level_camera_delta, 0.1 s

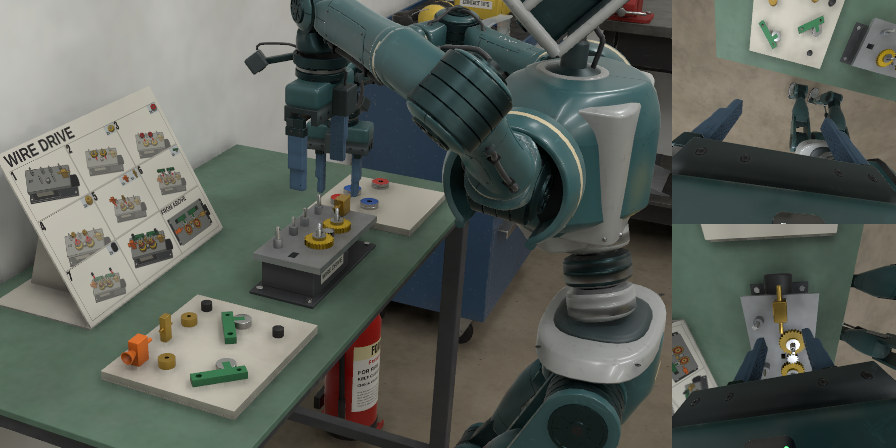R 21 671 1646, 0 100 0, 97 0 -24, 50. L -11 471 1227, 0 100 0, 42 0 91, 110. Base. Camera 791, 1 41 91, 100 -3 0

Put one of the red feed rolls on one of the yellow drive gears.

R501496553500485500500 L500500501 B500500500
